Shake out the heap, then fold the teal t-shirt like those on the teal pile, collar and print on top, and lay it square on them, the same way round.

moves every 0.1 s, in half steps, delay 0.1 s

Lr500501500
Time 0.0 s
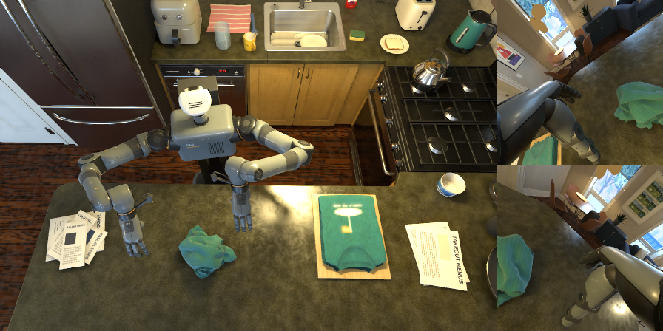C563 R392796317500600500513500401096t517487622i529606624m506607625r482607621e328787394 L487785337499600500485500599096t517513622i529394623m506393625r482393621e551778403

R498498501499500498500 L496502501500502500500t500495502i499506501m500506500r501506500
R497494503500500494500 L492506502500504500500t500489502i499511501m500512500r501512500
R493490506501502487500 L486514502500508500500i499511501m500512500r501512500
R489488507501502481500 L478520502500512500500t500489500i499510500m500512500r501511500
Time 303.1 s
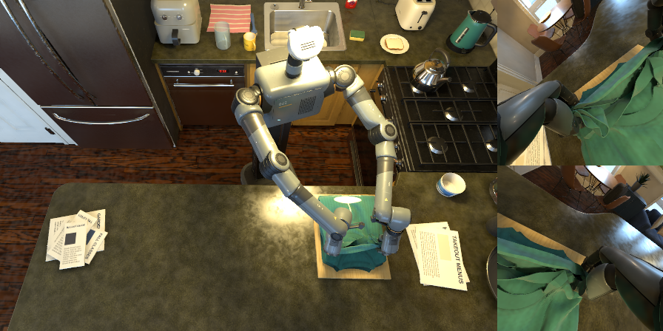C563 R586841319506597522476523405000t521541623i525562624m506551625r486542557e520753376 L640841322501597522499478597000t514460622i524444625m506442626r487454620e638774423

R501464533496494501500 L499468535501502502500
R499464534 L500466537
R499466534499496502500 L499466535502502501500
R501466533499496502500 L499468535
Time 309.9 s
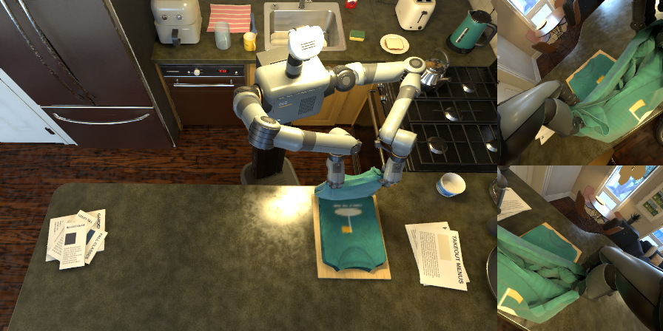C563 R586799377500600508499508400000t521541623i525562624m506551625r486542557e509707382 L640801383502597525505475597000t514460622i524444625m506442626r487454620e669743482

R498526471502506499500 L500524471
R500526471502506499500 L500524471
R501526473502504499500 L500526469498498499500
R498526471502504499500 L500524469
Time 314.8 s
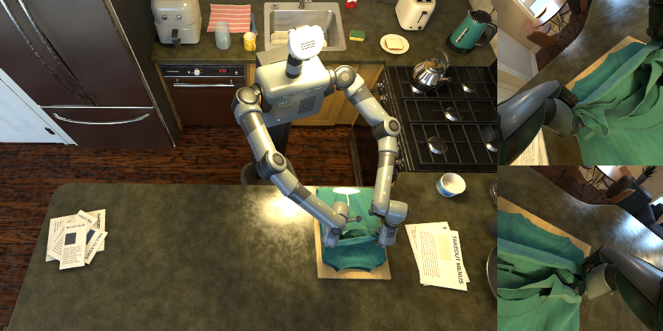C563 R586845328507596527476528407000t521541623i525562624m506551625r486542557e517752374 L640845331500596526499474596000t514460622i524444625m506442626r487454619e644776430

R494498479t497503497i500501499m500507498r500499505 L498496478t504497498i500498498m500495498r499484502
R494500479t496477501i501516501m500525500r500499505 L498498478t503522502i502481500m500483499r498474503
R495498481t496471501i502519501r500498507 L499496480498500501500t502529502i502476500m500479499r498474501
R495498483t497471501i502517501m500524501r500499505 L500498484t501528501i502478500m500482500r498483499
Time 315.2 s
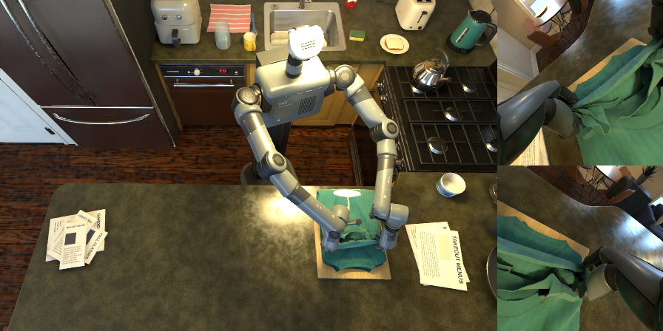C563 R585844324507596527476528407010t519537622i525567624m506560624r487541561e517753375 L640845327500596526499474596010t516463622i525438624m506435624r486439622e640775426

R497498490t499487500i501507500m500511500r500499504 L501498489t500513500i501491500m500492500r499489499
Rt500497500i500501500m500504500r500500502 Lt500503499
Lt500499500
Li500501500
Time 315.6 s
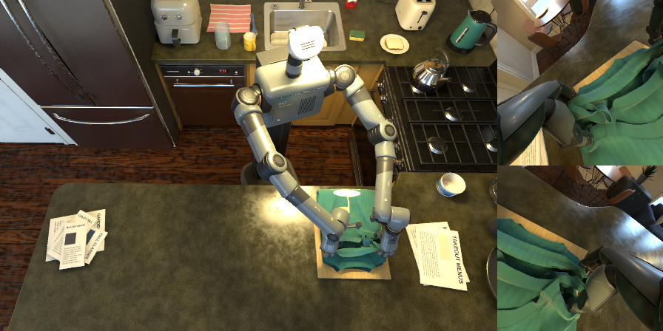C563 R584844322507596527476528407054t516511624i527582625m506582625r487540566e517754375 L640844324499597526499474597054t517489624i527418625m506419625r484419621e638774423

hold
hold
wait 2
R500492500 L501492502498500501500
R500484500496498499500 L501484502
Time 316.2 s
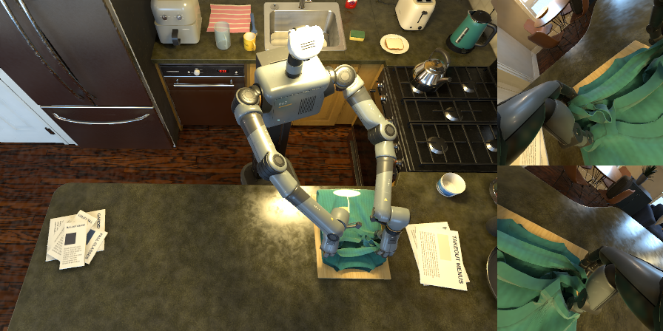C563 R584844322507596527476528407052t517512624i527581625m506581625r487540567e517754375 L640844324500597526499474597052t517487624i527419625m506419625r484419621e638775423

R502474501492496500500 L501474502496502499500
R501468504492496502500 L498468501492502500500
R501464502490494503500 L501466502492502500500
R503466503488494503500 L501468504492502500500e527488522
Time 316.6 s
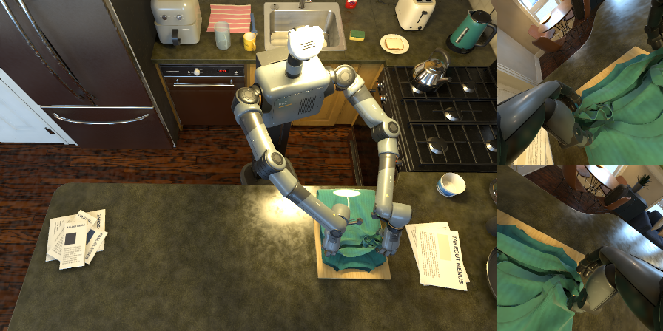C563 R584838322505597522478522405052t517512624i527581625m506581625r487540567e516749374 L640838324500598521499479598052t517487624i527419625m506419625r484419621e642774426

R504472507488494503500 L500472506490504501500
R506478513490494503500 L501476510490504501500
R504482524490494501500 L501480520490502501500
R506484536490494501500e503462503 L500482529490502501500
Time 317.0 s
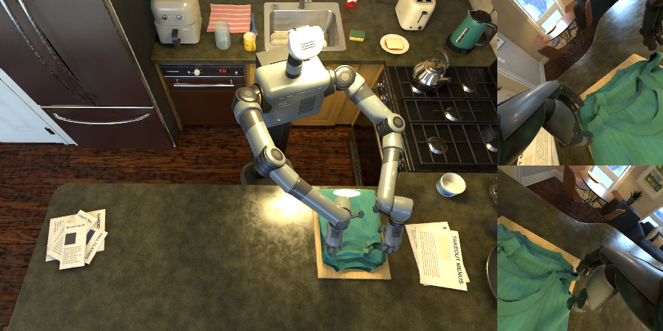C563 R586832323503599513483514402052t517512624i527581625m506581625r487540567e515742374 L640833326500599514502486599052t517487624i527419625m506419625r484419621e648772431

R507486540490494503500 L501486535490504501500
R507490540492496502500 L501490533492502502500
R506496531494498502500 L501496527494502502500
R504498522496498501500 L500498516
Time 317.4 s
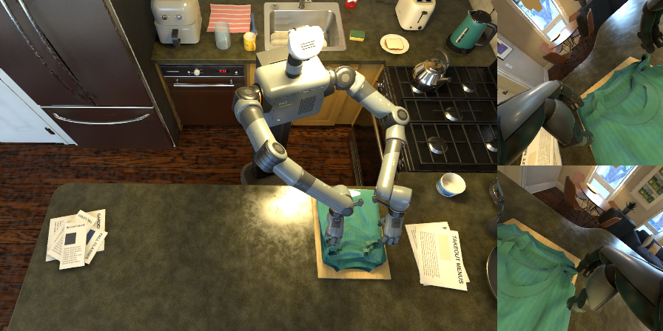C563 R587830332502600507486507401052t517512624i527581625m506581625r487540567e516735374 L640830333500600507504493600052t517487624i527419625m506419625r484419621e655773441

R501500510 L500500508498500501500
hold
hold
hold
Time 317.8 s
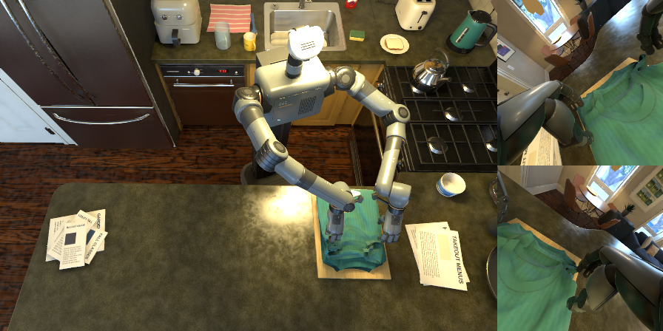C563 R587830333501600505487505401052t517512624i527581625m506581625r487540567e516733375 L640830334500600505504495600052t517487624i527419625m506419625r484419621e657773444

hold
R502502499498502501500t500504500i500497500m500497500 L500506500t500497500i500503500m500503500r500503500
R503508495496502501500t500505500i500495500m500495500 L498510499498502501500t500495500i500505500m500505500r500505500
R502514493492504502500t500501500i500499500m500499500 L497516497496504499500t499500500i500501500m500502500
R502518493490506503500t501511499i500495499m500495499r500500499 L497520495494504500500t500490499i500505500m500503500
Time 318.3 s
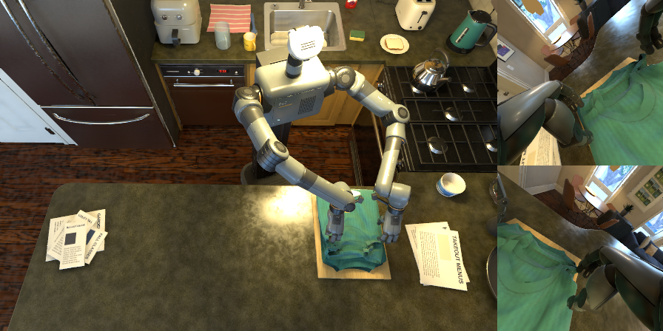C563 R588831333501600504486504401047t517515624i526579625m506578625r487540567e518734375 L640831334500600504505496600047t517485624i526422625m506421625r485421621e656774444

R504520491488508503500t500502500i500498500m500498500r500500501 L497526495494504500500t500498500i500502500r500501500
R506524492488508501500t500508499i500495499m500495499r500500499 L495528495492504500500t501491498i500506499m500503499
R506522490488506501500t500497500i500501500m500501500r500500501 L495526497492504500500t500502500i500499500m500501500
R504520491490506503500t500497500i500501500 L497522497494502500500i500499500
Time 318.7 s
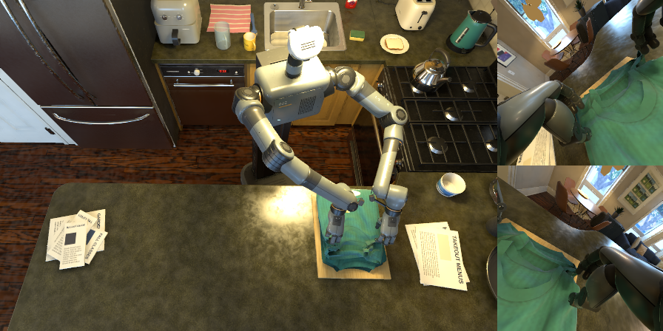C563 R589835331499600496481496402038t517521623i526575624m506575624r487540567e523738377 L639836333500600499508501600038t517479623i526426624m506424624r485424621e655777445

R502514493492506502500 L497516497494502502500
R501510498494504502500 L498510499496502501500
L498504499
Lt500501500
